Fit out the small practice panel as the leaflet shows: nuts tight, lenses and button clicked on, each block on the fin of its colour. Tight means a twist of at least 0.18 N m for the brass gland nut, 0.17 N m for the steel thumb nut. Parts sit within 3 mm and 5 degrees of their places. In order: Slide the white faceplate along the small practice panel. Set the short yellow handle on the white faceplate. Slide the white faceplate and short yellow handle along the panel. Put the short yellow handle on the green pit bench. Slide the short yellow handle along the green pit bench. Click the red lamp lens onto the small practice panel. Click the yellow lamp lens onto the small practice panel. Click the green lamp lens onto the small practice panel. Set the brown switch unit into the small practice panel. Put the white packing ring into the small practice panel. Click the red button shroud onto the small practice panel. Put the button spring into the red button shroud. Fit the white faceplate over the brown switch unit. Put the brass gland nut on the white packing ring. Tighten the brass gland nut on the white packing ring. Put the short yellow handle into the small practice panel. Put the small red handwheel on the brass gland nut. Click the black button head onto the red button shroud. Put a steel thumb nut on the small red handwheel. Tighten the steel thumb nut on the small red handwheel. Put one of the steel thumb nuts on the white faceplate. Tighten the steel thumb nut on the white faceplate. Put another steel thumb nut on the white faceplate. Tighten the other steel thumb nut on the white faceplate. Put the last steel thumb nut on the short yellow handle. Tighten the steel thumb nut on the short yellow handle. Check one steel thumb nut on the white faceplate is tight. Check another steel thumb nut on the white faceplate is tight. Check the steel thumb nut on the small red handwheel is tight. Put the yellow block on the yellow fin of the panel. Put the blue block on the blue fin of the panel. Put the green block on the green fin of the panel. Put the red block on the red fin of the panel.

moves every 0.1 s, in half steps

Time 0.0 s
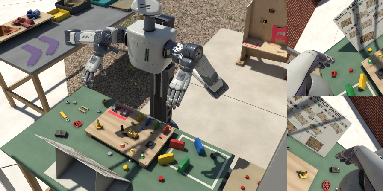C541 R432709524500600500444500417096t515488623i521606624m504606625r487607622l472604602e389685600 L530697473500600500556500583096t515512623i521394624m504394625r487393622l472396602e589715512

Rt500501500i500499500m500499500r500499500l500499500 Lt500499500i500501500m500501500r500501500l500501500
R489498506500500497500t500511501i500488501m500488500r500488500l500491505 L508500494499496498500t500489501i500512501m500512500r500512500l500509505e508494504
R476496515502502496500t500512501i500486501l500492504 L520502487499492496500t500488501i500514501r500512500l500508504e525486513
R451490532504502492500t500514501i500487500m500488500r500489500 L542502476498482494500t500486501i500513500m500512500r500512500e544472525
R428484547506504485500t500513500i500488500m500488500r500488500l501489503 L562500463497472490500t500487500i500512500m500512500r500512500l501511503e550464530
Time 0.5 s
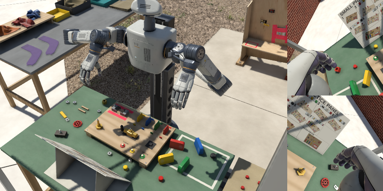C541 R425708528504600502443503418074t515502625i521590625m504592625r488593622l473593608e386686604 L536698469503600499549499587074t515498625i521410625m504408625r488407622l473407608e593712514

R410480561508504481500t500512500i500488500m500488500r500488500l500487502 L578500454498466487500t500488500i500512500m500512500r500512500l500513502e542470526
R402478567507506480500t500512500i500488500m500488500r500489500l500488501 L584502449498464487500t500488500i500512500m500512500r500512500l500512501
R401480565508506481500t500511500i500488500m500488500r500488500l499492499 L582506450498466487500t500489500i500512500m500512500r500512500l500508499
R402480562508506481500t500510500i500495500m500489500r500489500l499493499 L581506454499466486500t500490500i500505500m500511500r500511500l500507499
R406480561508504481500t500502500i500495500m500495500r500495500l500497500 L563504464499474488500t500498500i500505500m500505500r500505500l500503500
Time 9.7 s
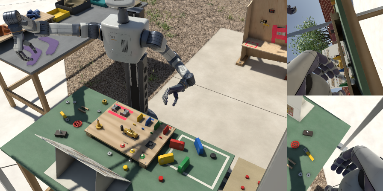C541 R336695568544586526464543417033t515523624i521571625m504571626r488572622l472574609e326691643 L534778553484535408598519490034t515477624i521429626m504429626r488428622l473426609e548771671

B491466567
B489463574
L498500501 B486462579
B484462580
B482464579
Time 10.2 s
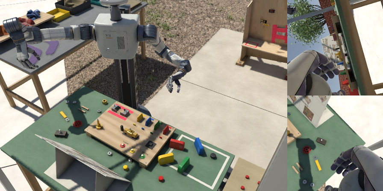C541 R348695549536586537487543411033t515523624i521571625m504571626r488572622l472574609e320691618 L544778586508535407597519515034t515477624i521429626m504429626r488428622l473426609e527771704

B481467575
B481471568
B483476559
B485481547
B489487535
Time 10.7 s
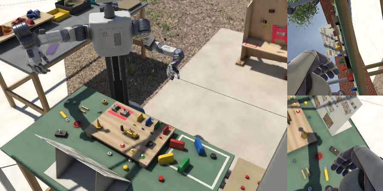C541 R366695539527586544508543410033t515523624i521571625m504571626r488572622l472574609e322691600 L548778620529535411591519537034t515477624i521429626m504429626r488428622l473426609e504771730

B493493520
hold
hold
hold
hold
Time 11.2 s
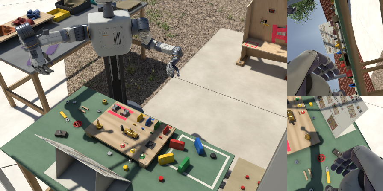C541 R369695538525586545511543410033t515523624i521571625m504571626r488572622l472574609e323691597 L548778625532535412590519540034t515477624i521429626m504429626r488428622l473426609e501771734

hold
hold
hold
hold
Lt500513500i500487500m500488500r500487500l501494500
Lt500524501i500482501m500484502r501483501l502489499
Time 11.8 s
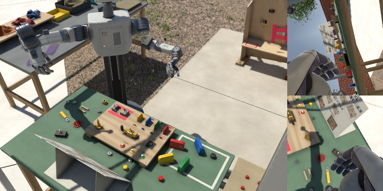C541 R369695538525586545511543410033t515523624i521571625m504571626r488572622l472574609e323691598 L548778625532535412590519540039t515480624i521426626m504426626r487425622l473424609e501771734

Lt502526500i500482500m500482502r500483501l501485497
Lt502527496i501482498m500482500r499483499l498485497
Lt503524494i502483497m501482499r498483498l495486496
Lt501522492i502483496m501482498r498483496l495487495
Lt500517492i502483494m500482496r498483495l495487494
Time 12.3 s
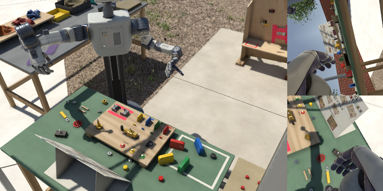C541 R369695538525586545511543410033t515523624i521571625m504571626r488572622l472574609e323691598 L548778625532535412590519540096t518521620i523395623m505395627r486395621l470401604e501771734

Li502484493m500482495r498483494l496487493
Li502485493m500482494r498484492l497489493
Li501486492m500483492r499484491l498494495
Li501490493m500483491r499485490l498495496
Li500494495m500485490r499488492l498496496
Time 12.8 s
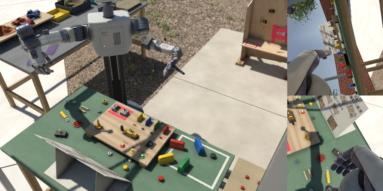C541 R369695538525586545511543410033t515523624i521571625m504571626r488572622l472574609e323691598 L548778625532535412590519540096t517531614i525372612m505367616r484369608l465387596e501771734

Li501494495m500489493r499491493
L498502491500500503500m500492495r499494495l499496496
L493504475498502511500i501494495m500495497r499495496l499496496
L485508451499504521500i500494495m500495497r500496496l499496496
L476512425500508533500i500494495m500495496r500496497l499496495
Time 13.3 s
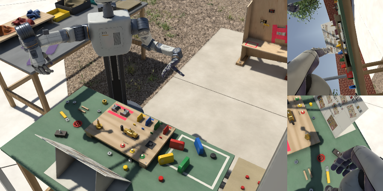C541 R369695538525586544511543410033t515523624i521571625m504571626r488572622l472574609e323691598 L546779621528537412589525539096t517531614i526366607m505353607r482357599l464383593e503773731

L465512408500510540500i500495495m500495496r500498498l499496495
L458512401503512543500i501495494m500496496
L449512400507512542500i501495494l498496495
L445512404510512540500i501495494e546522435
L443514408513512540500i501495494l498496495e543518435
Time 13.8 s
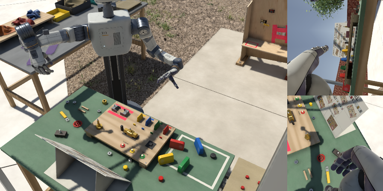C541 R369695538525586545511543410033t515523624i521571625m504571626r488572622l472574609e323691598 L535782597505547412578553533096t517531614i526361602m505347602r482355598l463381590e514780715

L441518412517514539500i501495494l499496495
L439522413523514540500i500495494l499496495
L437528414529514538500i500495494l499496495
L441536419537510535500l498496495
L450548425544508532500i500499498l498496495
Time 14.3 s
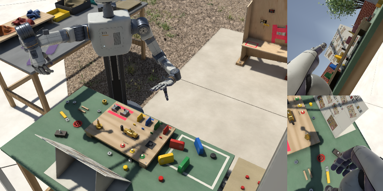C541 R369695538525586545511543410033t515523624i521571625m504571626r488572622l472574609e323691598 L519789576478562425561569539096t517531614i527355595m505347602r482355597l462377586e524783697

L468558434550502530500l499498497
L490564447551494524500i500502502
L507558462545490516500l501501501
L513542480532490509500l501502502
L512522493517492502500
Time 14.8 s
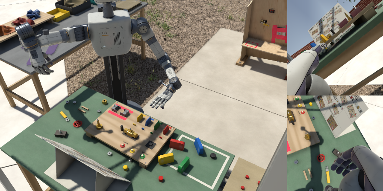C541 R369695538525586545511543410033t515523624i521571625m504571626r488572622l472574609e323691598 L516803565467581451547559566096t517531614i527356596m505347602r482355597l462376584e533781682

hold
L503502500
L500500500500500500500
hold
hold
L493506488497504502500
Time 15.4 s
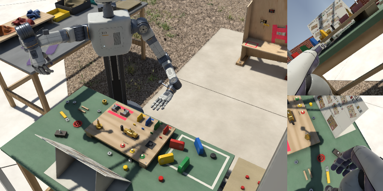C541 R369695538525586545511543410033t515523624i521571625m504571626r488572622l472574609e323691598 L516805565468582453546557568096t517531614i527356597m505347602r482355597l462377585e533781682

L487510472494508505500
L473516448492512506500
L462516431492514506500
L450512418494510505500
L443506412
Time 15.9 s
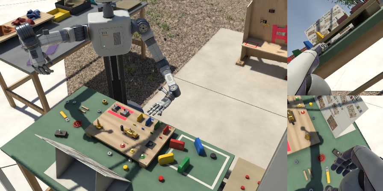C541 R369695538525586545511543410033t515523624i521571625m504571626r488572622l472574609e323691598 L509808552460578452549563560096t517531614i527356597m505347602r482355597l462377585e528783667

L438502412
L438500412
L441500416
L450500428
L463498445
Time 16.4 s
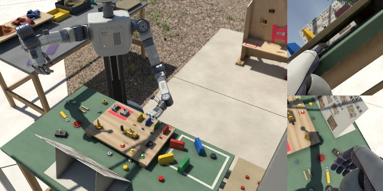C541 R369695538525586545511543410033t515523624i521571625m504571626r488572622l472574609e323691598 L494808531459577451549563560096t517531614i527356597m505347602r482355597l462377585e519781647

L477498467500500497500
L488502487510500493500m499497496
L494504495517502489500m499494493r500499499
L497506500516502491500m499492490r500498498
L501506504m499494492r500499499
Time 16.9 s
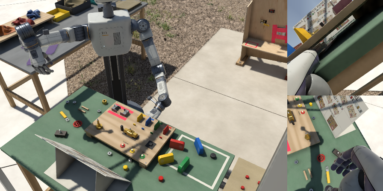C541 R369695538525586545511543410033t515523624i521571625m504571626r488572622l472574609e323691598 L492808527466583456552556565096t517531614i527356596m504343598r482355597l462377585e520779643

L502504513503500500500m500501501r500500501
L505502524501496502500t499499500i500503503m501505506r500501502
L512502539500490500500i500504504m502509510r500503503
L514502552500486500500t500501499i500505505m501504505r500500499
L509504561502484499500t500501500i501505506m500501501r500497496
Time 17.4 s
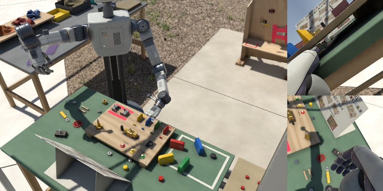C541 R369695538525586545511543410033t515523624i521571625m504571626r488572622l472574609e323691598 L494807534468583455549556567096t517530614i527357597m505348603r482355598l462377585e522782651

L497508562502482499500i501504505m500499500r500499497
L484508558502482499500i501504506m499499499r500501501
L475506557502480499500t500501499i501504504
L473504553502482499500i501504505m500499499r500501502
L473508551502484499500i501504504m500495493
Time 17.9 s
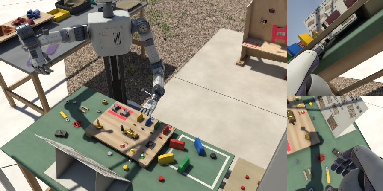C541 R369695538525586545511543410033t515523624i521571625m504571626r488572622l472574609e323691598 L491807547475583450537556574096t517531614i527357597m504347603r482355596l462377585e518787669

L481508537502488499500m501495493
L487506525502490499500i501500499m500495493
L495506514m500498497r500501501
L498506507500498500500i501501500m500501500r500502502
L498502497491502504500i501503502r500503504
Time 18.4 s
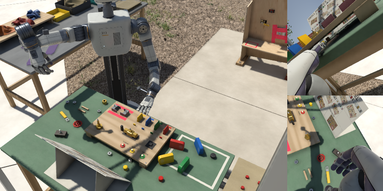C541 R369695538525586545511543410033t515523624i521571625m504571626r488572622l472574609e323691598 L488808552479583448531556577096t517531614i527355595m504344599r482354596l462377585e512790676

L496502491483502508500i500504504r500504505
L498502491486500505500i500503504m500495492
Li499502504m500495493r500501501
Li499501502m500496495r500499499
Li499498499m500499498r500497496
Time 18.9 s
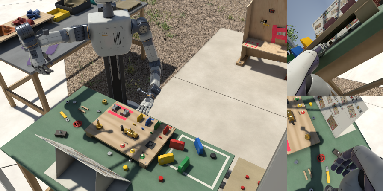C541 R369695538525586545511543410033t515523624i521571625m504571626r488572622l472574609e323691598 L487808551476578442530563572096t517531614i527359599m504344599r482357600l462377585e515789677

Li499496495m500501500r500498497
Lm500503503
L500496500i500499498m500504505
L498496497500504500500i502495493m500502503
L497500492500508500500i502495493
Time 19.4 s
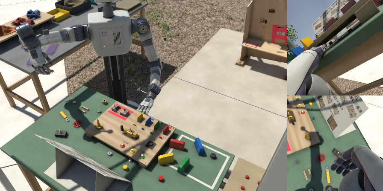C541 R369695538525586545511543410033t515523624i521571625m504571626r488572622l472574609e323691598 L487808551475578442530563572096t517531614i526356597m504347603r482355597l462377585e516789676

L497502482500516500500r500500501
L495502474500526500500i500499498
L496498468500532500500i500500499
L494498469500532500500i500500499
L493498475501526502500
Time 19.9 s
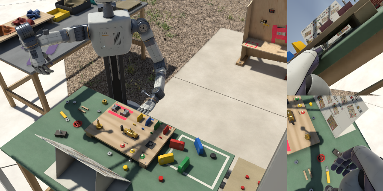C541 R369695538525586545511543410033t515523624i521571625m504571626r488572622l472574609e323691598 L485808545464578448545563564096t517531614i527356597m504347603r482355598l462377585e526784664

L494498482500518500500
L500498493505512496500m500499499
L505500504513506490500m500499498
L509500508514502489500m500499498
L505502506510500493500i500496494m500500499
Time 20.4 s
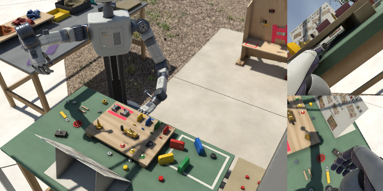C541 R369695538525586545511543410033t515523624i521571625m504571626r488572622l472574609e323691598 L485808544463582457553557563096t517531614i527356596m504347602r482355598l462377585e529780658

L499504506503498498500i500495493r500499499
L493504510502494499500i500495493m500500501r500497496e508500514
L484502522500490500500i500496493m500504505r499496493
L477500535500486500500i500501500m500505507r499496493
L470500543500484500500i500503504m500506508r499497495
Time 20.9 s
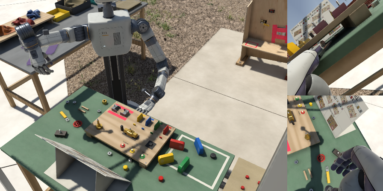C541 R369695538525586545511543410033t515523624i521571625m504571626r488572622l472574609e323691598 L483808548467583456550555567096t517531614i527352591m504346602r482352593l462377585e531781663

L468502547502482499500m501506507r500499499
L466504548502484499500i500499498m501504504r501500500
L469504549502484499500i501495493m502499498r500501501
L473504548502486499500m503495493r500503503
L479502546502488499500i502496493r500503504
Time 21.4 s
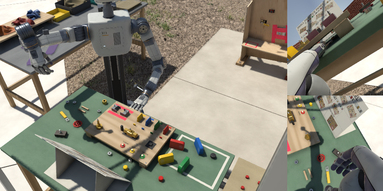C541 R369695538525586545511543410033t515523624i521571625m504571626r488572622l472574609e323691598 L476808560473583452540555573096t517531614i527352591m505346601r482353595l462377585e521787678

L486500538500492500500i500501501m500499497
L491498527500494500500i499503504m499502503r501503503
L495500514m498503504r501503503
L499500506i500499498r501502502
L499502498494500502500i501495493r501503502
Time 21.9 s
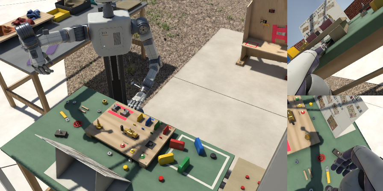C541 R369695538525586544511543410033t515523624i521571625m504571626r488572622l472574609e323691598 L474807566475583450537555575096t517531614i527355596m505346601r482355597l462377585e516788686

L496502491485500506500
L501500494483502508500r501502502
L512498506i500502502
L528496524498504501500i499503504r500499500
L541494541503508500500i499505505r499497498e572464526
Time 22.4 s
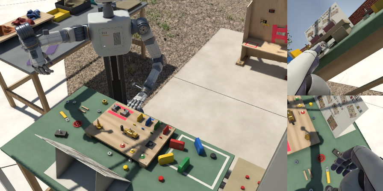C541 R369695538525586545511543410033t515523624i521571625m504571626r488572622l472574609e323691598 L475807566472578444535563569096t517531614i527354593m504346602r483358600l462377585e524785687

L558492546506510498500i499504504e598446523
L571488537508512497500i500502502e613430510
L574488524506512495500r500500499e616416494
L569488515506512495500r500499498e604414484
L557492512508510497500r500500499e578428486
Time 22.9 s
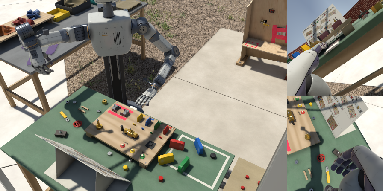C541 R369695538525586545511543410033t515523624i521571625m504571626r488572622l472574609e323691598 L491805575469581451544558569096t517531614i527357597m504346602r483355597l462377585e549768689

L542492509506506498500e548450491
L524494505r500501501
L508496501502502499500
L503500500
hold
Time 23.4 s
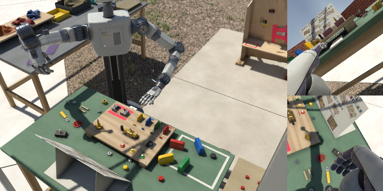C541 R369695538525586545511543410033t515523624i521571625m504571626r488572622l472574609e323691598 L497804576469583454547555569096t517531614i527357597m504346602r483355597l462377585e556761688

hold
hold
R503500500
R507502500499498496500
R514504502498494491500
R522506503499492488500
